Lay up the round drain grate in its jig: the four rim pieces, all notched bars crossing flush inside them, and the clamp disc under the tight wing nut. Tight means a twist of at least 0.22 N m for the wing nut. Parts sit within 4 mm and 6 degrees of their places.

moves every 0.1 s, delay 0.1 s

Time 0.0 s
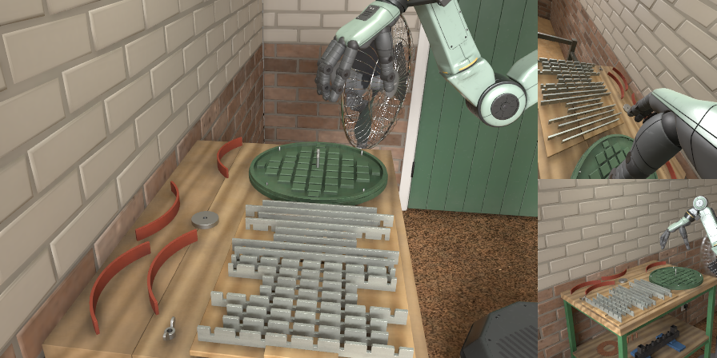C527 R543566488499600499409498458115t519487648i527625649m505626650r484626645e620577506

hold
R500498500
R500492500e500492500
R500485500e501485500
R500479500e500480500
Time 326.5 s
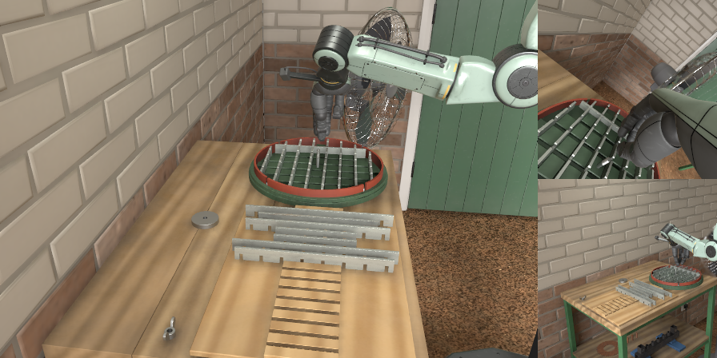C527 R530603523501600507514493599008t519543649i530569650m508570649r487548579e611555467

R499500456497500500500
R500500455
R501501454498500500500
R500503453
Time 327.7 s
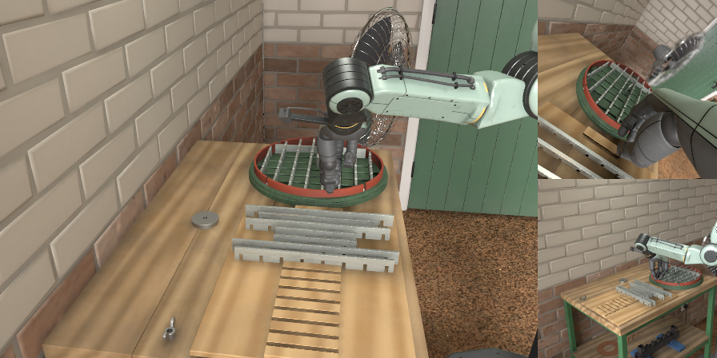C527 R528608466500600503516497599008t519543649i530570650m508570649r487548579e611555453

R497515488499501500500
R500513496
R501510499499500500500
R501506500
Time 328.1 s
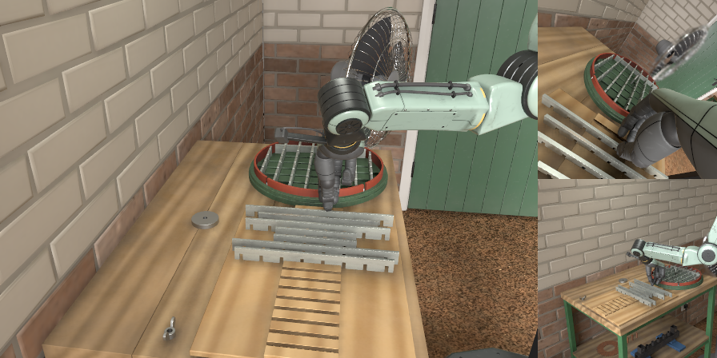C527 R527613461500600502517498599008t519543649i530570650m508570649r487548579e609554451

hold
R500500500
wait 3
R500500501
R499502501
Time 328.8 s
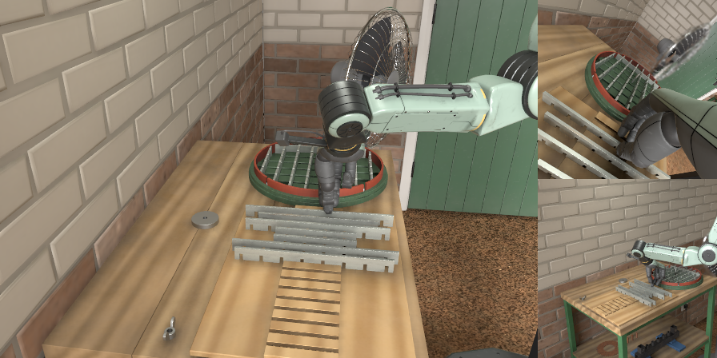C527 R527615461500600502517498599008t519543649i530570650m508570649r487548579e609554451

R499503501
R499503501
R500504501
R500504500
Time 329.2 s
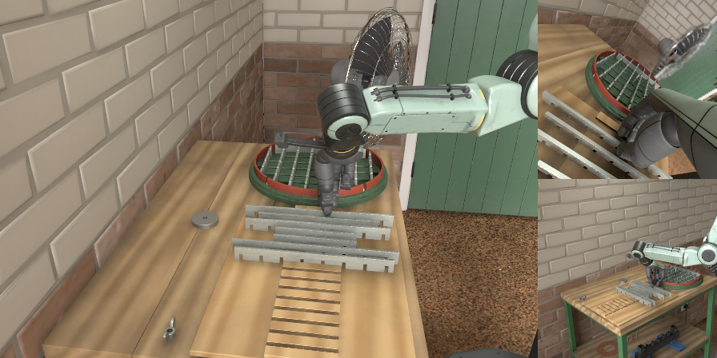C527 R527616461500600502517498599008t519543649i530570650m508570649r487548579e609554451

R500504500
R501503500
R501503500
R501503500
